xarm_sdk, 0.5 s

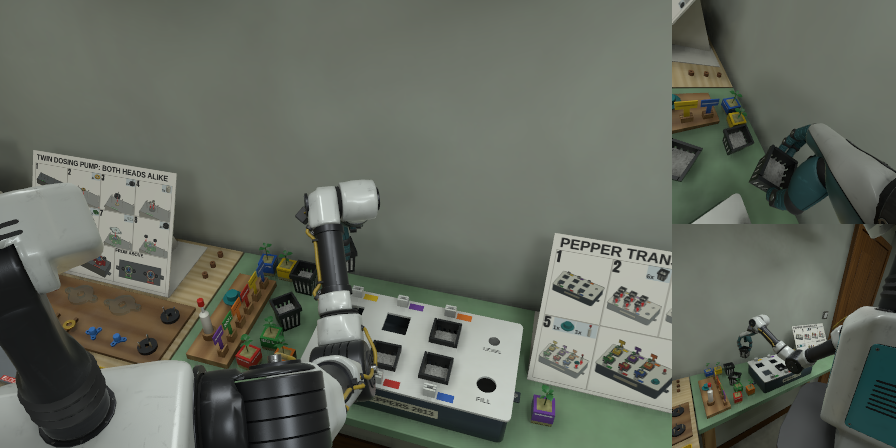R 603 -323 166, 1 0 -100, 100 9 1, 51, tips 15 13 124, 24 79 125, 6 79 125, -10 42 56, -22 42 51. Base. Camera -351 -224 997, 78 -7 -63, -14 -99 -6
arm.set_servo_cartesian([603.4, -323.0, 166.2, 179.6, 0.1, 95.4])
arm.set_gripper_position(453)
arm.move_thumb(15.3, 13.2, 124.4)
arm.move_index(24.0, 79.2, 125.4)
arm.move_middle(6.4, 79.5, 125.0)
arm.move_ring(-10.0, 42.2, 56.1)
arm.move_little(-22.0, 42.3, 50.8)
base.move(0.0, 0.0, 0.0)

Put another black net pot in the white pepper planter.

arm.set_servo_cartesian([554.6, -321.2, 186.5, 180.1, -0.1, 118.5])
arm.set_gripper_position(325)
arm.move_thumb(16.1, 28.1, 122.6)
arm.move_index(22.7, 70.4, 124.6)
arm.move_middle(6.2, 71.6, 123.5)
arm.move_ring(-10.5, 41.7, 56.7)
arm.move_little(-21.7, 42.3, 50.7)
base.move(0.1, 0.1, 0.0)
